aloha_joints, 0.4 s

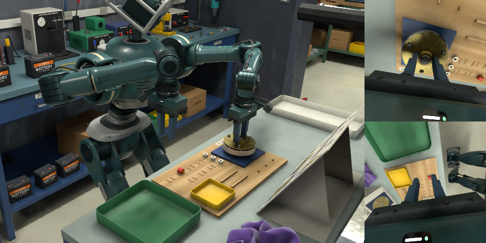R joints 115 56 -94 105 -72 102 -40, 425 -263 1069, 0 0 -100, -100 0 0, 30. L joints 101 21 -98 87 101 -86 65, 486 55 960, 0 0 -100, -1 -100 0, 36. Torso joints 353. Base. Camera 1088 -1006 1575, -57 70 -42, 76 65 4
[1.770, 0.360, -1.718, 1.518, 1.762, -1.502, 1.132, 0.32, 2.004, 0.976, -1.641, 1.825, -1.261, 1.786, -0.698, 0.27, 0.353, 0.000, 0.000, 0.000]

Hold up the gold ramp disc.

[1.781, 0.360, -1.709, 1.515, 1.771, -1.517, 1.131, 0.00, 2.005, 0.977, -1.640, 1.826, -1.261, 1.786, -0.697, 0.27, 0.353, 0.000, 0.000, 0.000]
